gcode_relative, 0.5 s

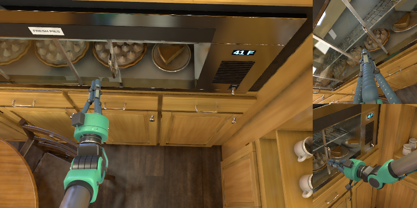R 865 51 522, 98 6 -17, 6 -100 0, 2. Camera 488 -158 1349, 35 0 -94, 3 -100 1

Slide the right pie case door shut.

G91 G1 X32.4 Y-4.4 Z-6.7 A0.0 B0.0 C-1.4 S0.0
